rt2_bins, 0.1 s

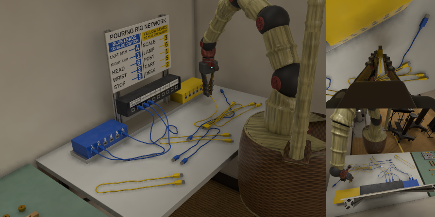R 492 -471 79, 0 0 -100, -64 -77 1, 14. Base. Camera -66 1212 864, 40 -80 -44, -90 -42 -6

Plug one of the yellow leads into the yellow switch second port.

0 134 132 127 127 128 141 240 128 128 128
